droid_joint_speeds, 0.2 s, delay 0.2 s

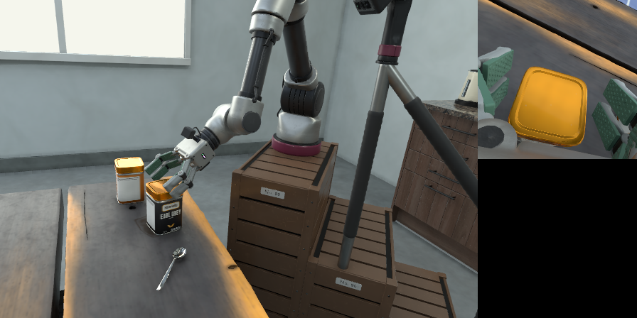R joints -82 33 127 33 -37 -14, 482 472 128, 43 69 -58, 85 -53 0, 98. Camera 45 1133 495, 32 -88 -35, -93 -36 7

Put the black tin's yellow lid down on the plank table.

[0.01, 0.00, 0.00, -0.01, 0.01, 0.01, 0.37]
